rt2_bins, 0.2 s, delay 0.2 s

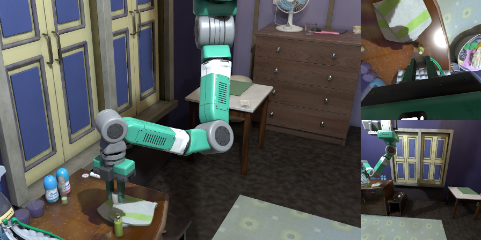R 462 -96 800, 0 0 -100, 0 100 0, 24. Base. Camera 1228 491 1470, -81 -41 -41, -45 89 0

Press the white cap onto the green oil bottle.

0 128 128 118 128 128 128 255 128 128 128
